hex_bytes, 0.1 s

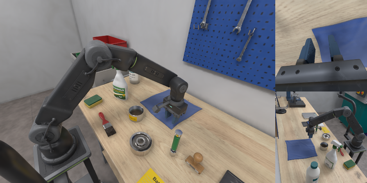R 167 445 427, 0 100 0, -59 0 81, 33. Camera 505, 0 56 83, 100 0 0

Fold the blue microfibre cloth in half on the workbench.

7FF7FF894800800800A51
